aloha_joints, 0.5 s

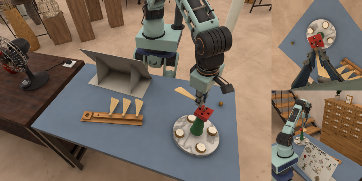R joints -25 45 10 67 2 73 -31, 524 332 264, -14 9 -99, 87 -46 -17, 12. Torso joints 430. Base. Camera 971 266 771, -62 -29 -73, -34 94 -9
[-0.429, 0.789, 0.168, 1.162, 0.033, 1.276, -0.540, 0.09, 0.430, 0.000, 0.000, 0.000]

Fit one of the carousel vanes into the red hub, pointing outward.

[-0.424, 0.807, 0.173, 1.179, 0.034, 1.240, -0.556, 0.00, 0.430, 0.000, 0.000, 0.000]
